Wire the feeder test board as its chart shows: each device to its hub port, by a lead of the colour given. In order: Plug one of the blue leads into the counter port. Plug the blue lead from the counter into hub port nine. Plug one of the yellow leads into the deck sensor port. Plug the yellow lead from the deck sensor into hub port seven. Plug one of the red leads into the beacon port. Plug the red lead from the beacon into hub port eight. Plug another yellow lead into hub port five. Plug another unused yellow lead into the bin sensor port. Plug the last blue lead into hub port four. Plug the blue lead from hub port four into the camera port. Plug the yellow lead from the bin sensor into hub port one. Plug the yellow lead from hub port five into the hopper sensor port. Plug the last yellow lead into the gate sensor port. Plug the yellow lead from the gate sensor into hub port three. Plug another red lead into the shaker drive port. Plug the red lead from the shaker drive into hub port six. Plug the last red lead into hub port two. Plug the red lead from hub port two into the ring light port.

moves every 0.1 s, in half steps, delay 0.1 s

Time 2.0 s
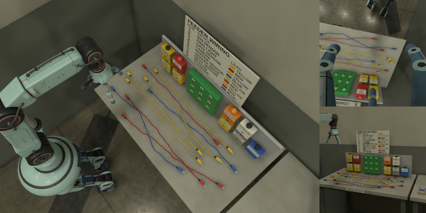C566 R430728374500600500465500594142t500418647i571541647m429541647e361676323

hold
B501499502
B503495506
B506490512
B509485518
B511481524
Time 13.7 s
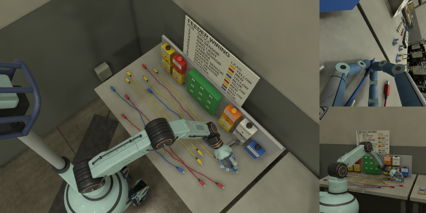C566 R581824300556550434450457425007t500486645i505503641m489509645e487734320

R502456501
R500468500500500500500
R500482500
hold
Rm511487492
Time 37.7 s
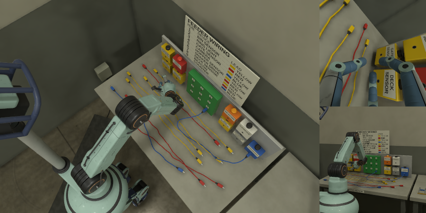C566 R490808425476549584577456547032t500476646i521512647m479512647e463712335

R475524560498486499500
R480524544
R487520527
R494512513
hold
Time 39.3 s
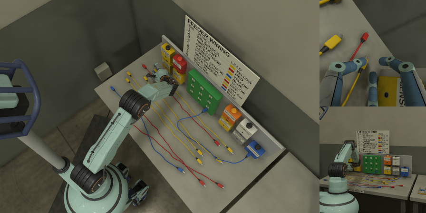C566 R478823453466551579570457557032t500476646i521512647m479512647e461732352

R499524502t500505498i493497497m507496497
R500512500t500504500i496498500m504497500
R500504500t500504501i497498501m503498501
R500504500i498499501m501499501
R500504500t500503499i494497498m506496498
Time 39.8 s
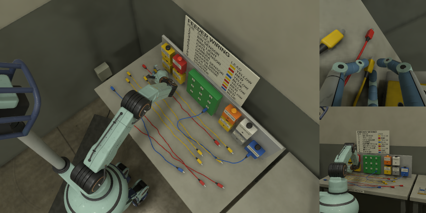C566 R477829455467550580570457557020t500482646i516509646m484510646e461737354

Rt500508496i488493494m512492494
Rt500510495i486492493m515490492
Rt500515492i484491489m519487487
Rt500511495i492495495m514489491
R500498500t500512495i492495495
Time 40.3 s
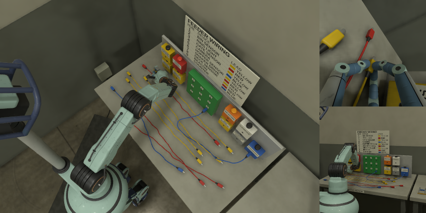C566 R477829455467550580570457557008t500485645i506504642m489509646e461737354

R501492498
R501480498t500512494
R500466500
R500458500
R500454500
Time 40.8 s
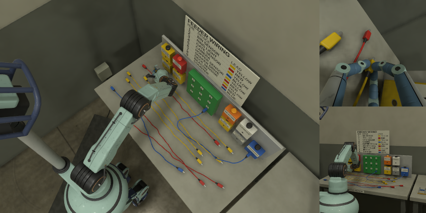C566 R477825454467550580570457557007t500486646i505503642m489509646e460734353

R500458500
R498468499
R498484499
hold
hold
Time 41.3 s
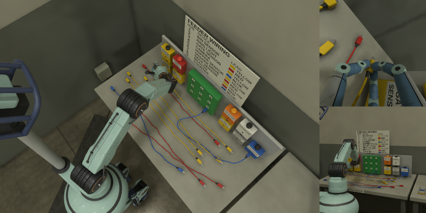C566 R477816454467550580570457557007t500486646i505503642m489509646e459728351

R491492492
R483480482502502501500
R480474472502512501500
R482472466502524501500
R484472463504530501500
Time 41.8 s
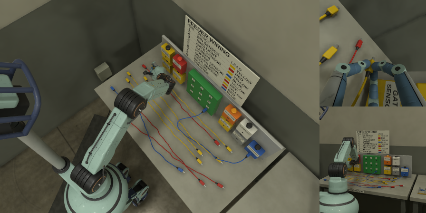C566 R474813451469549581573457554007t500486646i505503642m489509646e457721349

R486474460504534501500
R489476455502536501500
R492478454502536501500t500513494i492495495m516488490
R499482454504536501500
R504486455504536501500t500515492i490494493m518486488
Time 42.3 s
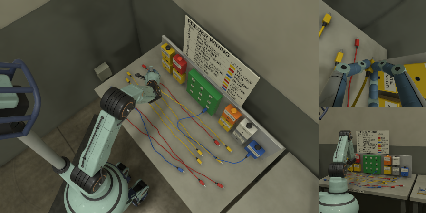C566 R472805440496547588586456527006t500486646i505503642m489509646e447705342

R508490455503536499500t500513493i492495494m515487490
R510494459503536499500t500515492i489494493m517486488
R514498464504534498500t500516491i487492491m519485486
R515500469504532498500t500517490i487492490m520484485
R519506472503530499500i487492490
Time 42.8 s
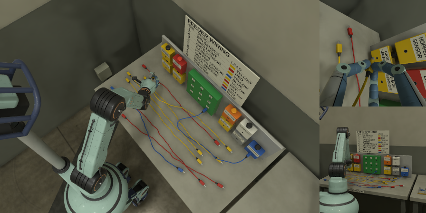C566 R475803427528543586589455494006t500486646i504503642m490509646e440698338

R521510476503530499500
R525512481502530497500
R527514484502530497500
R528518490503530499500
R531520497504532498500
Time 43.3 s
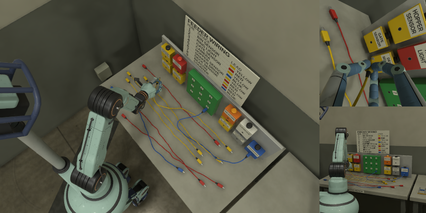C566 R482806421549541577584454471005t500486646i504503642m490509646e438700341

R535524502502534497500
R536526507502534497500
R542530516501526498500
R545532523501518498500
R539526521
